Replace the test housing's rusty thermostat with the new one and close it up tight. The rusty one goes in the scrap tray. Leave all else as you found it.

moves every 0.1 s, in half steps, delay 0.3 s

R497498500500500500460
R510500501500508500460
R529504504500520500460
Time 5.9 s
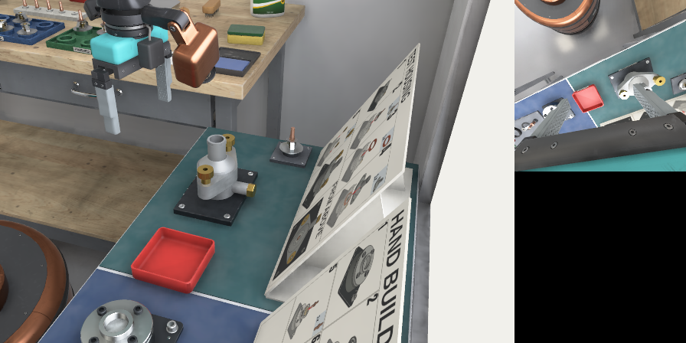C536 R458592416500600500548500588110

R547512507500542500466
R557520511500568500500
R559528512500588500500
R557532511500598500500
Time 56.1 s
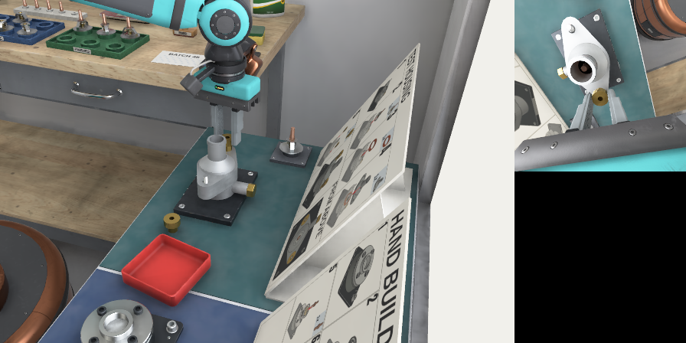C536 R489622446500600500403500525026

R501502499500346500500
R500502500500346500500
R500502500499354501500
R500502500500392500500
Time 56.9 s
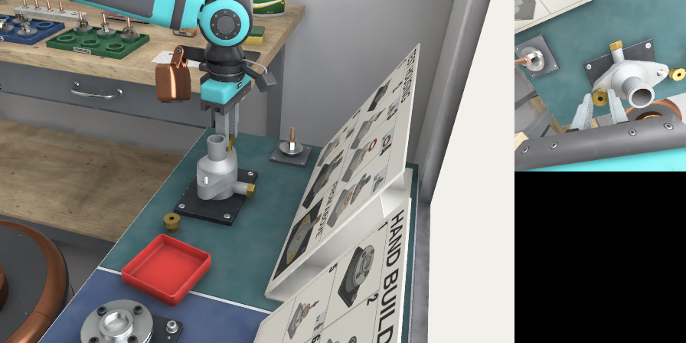C536 R489622446500600500472500404026

hold
R497498500
hold
hold
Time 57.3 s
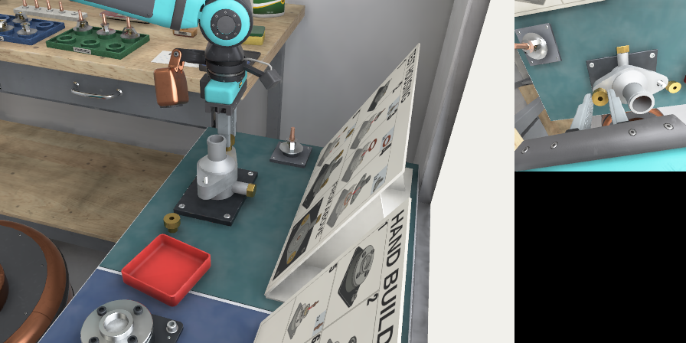C536 R489622446500600500478500402026

hold
R497496500
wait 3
R497498500500508500514
R499500499500544500510
R500502500499590499500
R501502499499626499500
R499500499500644500500
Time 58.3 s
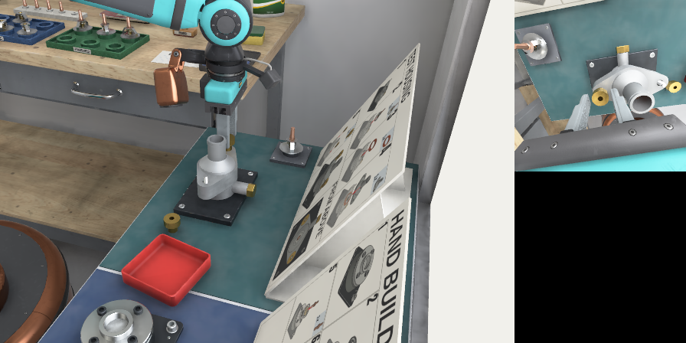C536 R489622446500600500473500404037

R499498499500650500500
R497496497501652499500
R499496499501652499500
R499496499501652499500
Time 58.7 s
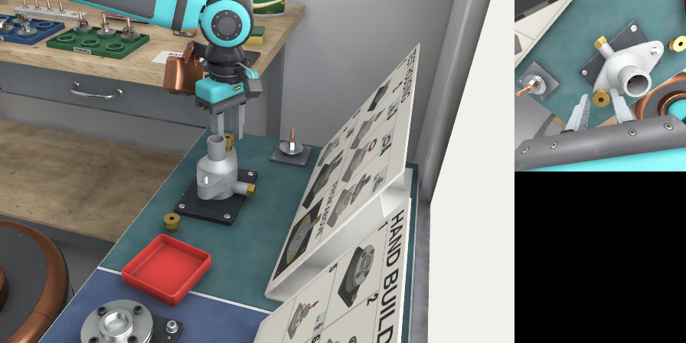C536 R489622446500600499417499444036

R497498500500652500500
R497498500500652500500
R497498500500652500500
R497496500500652497500
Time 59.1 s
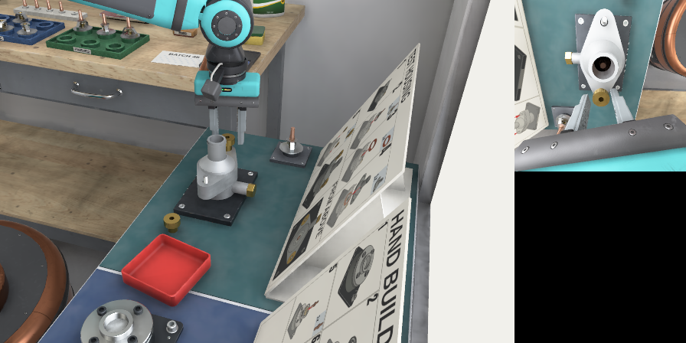C536 R489622446500600500403500523036

R497498500500652497500
R497498500499650499500
R497498500500650500500
R497498500500652500500
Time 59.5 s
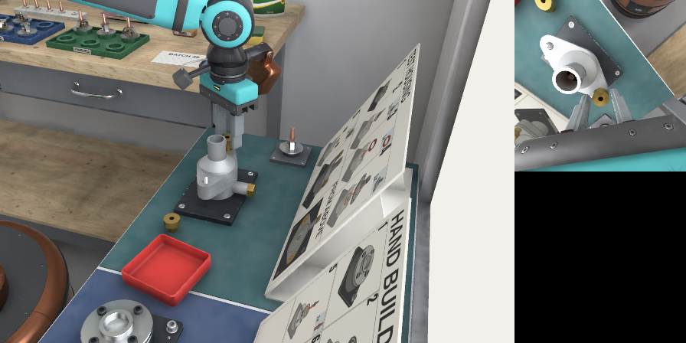C536 R489622446500600500451500587036

R497496500499652499500
R497496500499652499500
R497496500499652499500
R499498499500652500500
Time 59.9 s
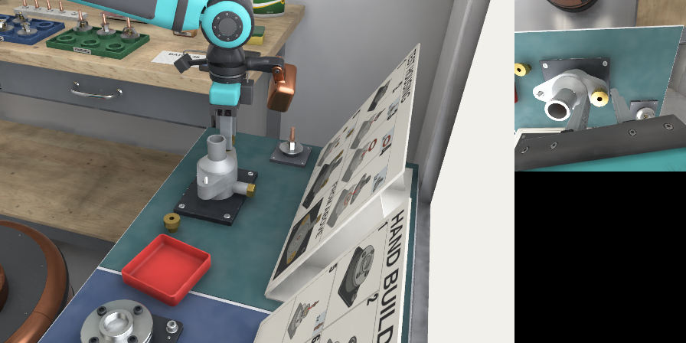C536 R489622446499600500530500595036

R499498499500652500500
R499496499500652500500
R499496499499652499500
R497496500499652499500
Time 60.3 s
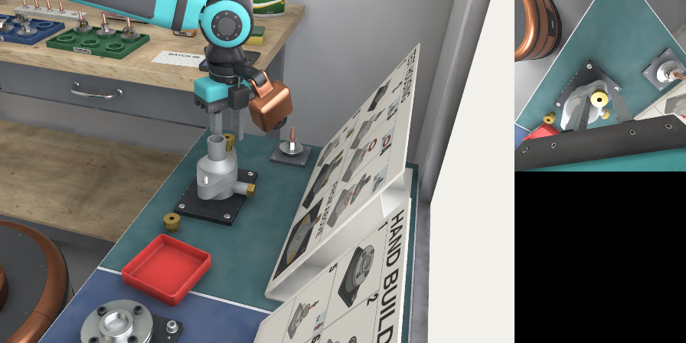C536 R490622446500600500590500543036

R497496500500652500500
R497496500500652500500
R499496499500652500500
R499498499500644500500
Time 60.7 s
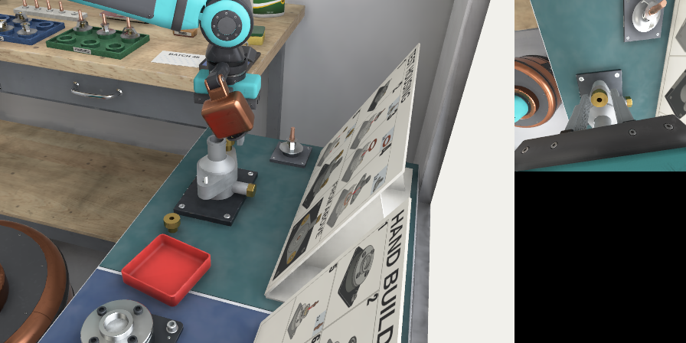C536 R490622446500600500593499463036

R499498499500606500500
hold
hold
hold
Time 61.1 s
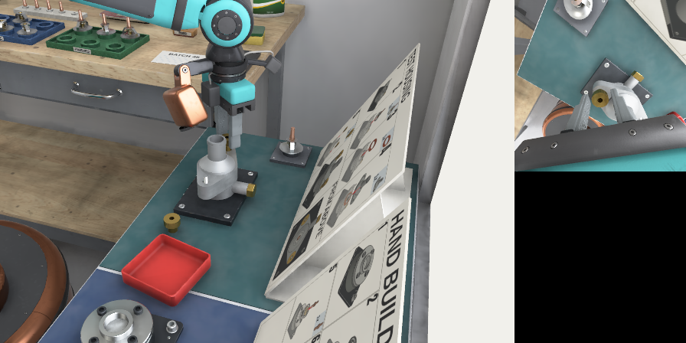C536 R490622446500600499540499408036

hold
hold
R497496500500454500464
R497496500500410500500
R497496500500370500500
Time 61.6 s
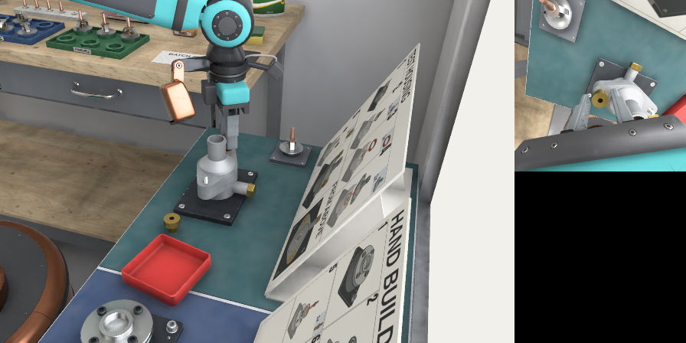C536 R490622446500600499531499405036

R497496500500354500500
R499496499500350500500
R499498499500348500500
R499498499500348500500
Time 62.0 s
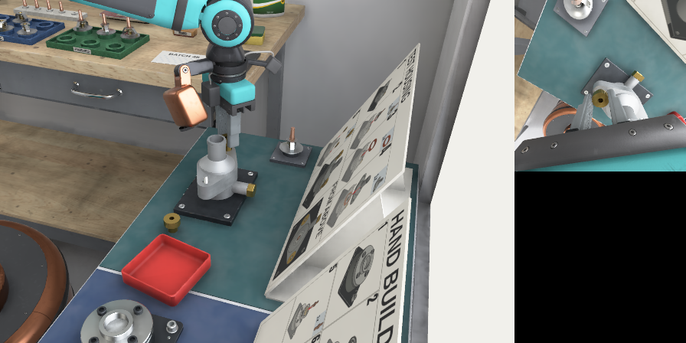C536 R490622446500600500569500428027

R500498497500348500500
R500496497500348500500
R500496497500348500500
R500496497500348500500
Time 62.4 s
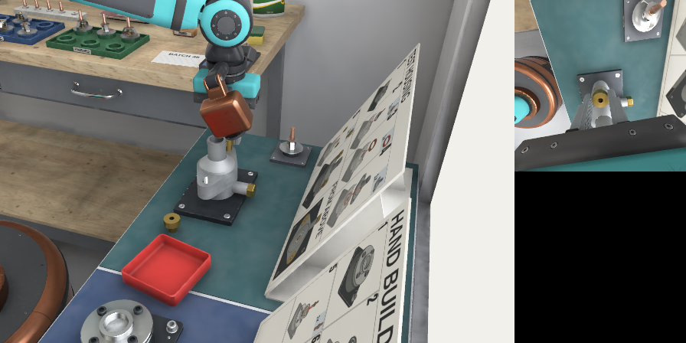C536 R489622447500600500600500502027

R501496499500348500500
R501498499500348500500
R501498499500348500500
R501498499501348499500
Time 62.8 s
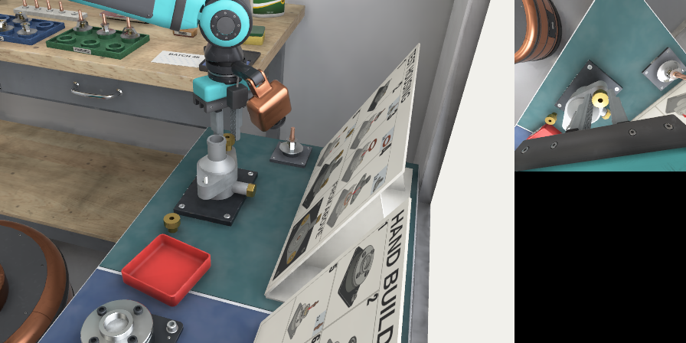C536 R489622447500600500567500574027

R503498500501348499500
R503498500501348499500
R503498500501348499500
R501498501501348499500
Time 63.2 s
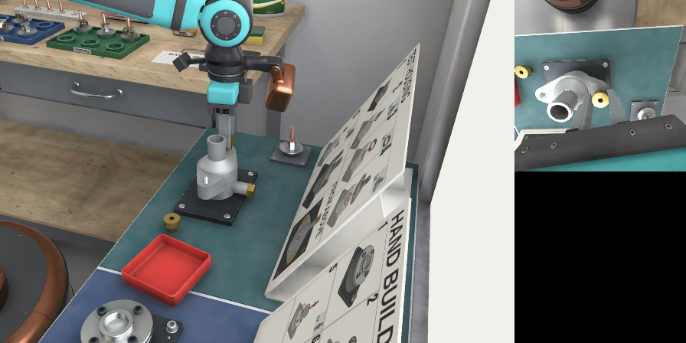C536 R489622446499600500491500600026

R501498501501348499500
R501498501501348501500
R501498501501348501500
R500498503501348501500
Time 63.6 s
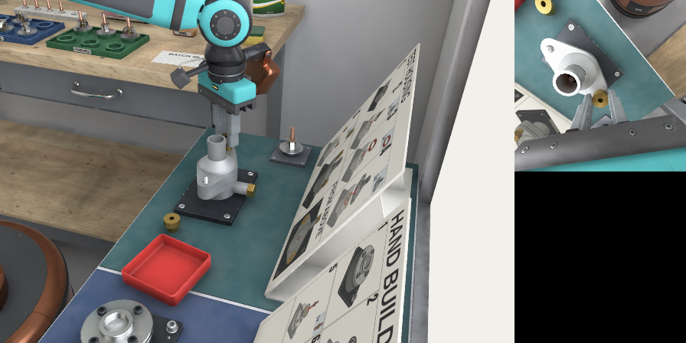C536 R489622446500600499421500561026

R500498503501348501500
R500498503501348501500
R500498503500348503500
R499498501499348501500
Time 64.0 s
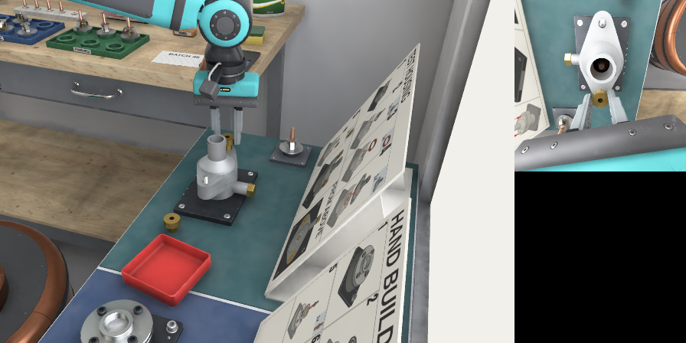C536 R489622446500600499401500484026

R497498503499356501500
R497498503500394500500
R497498503499438501500
hold
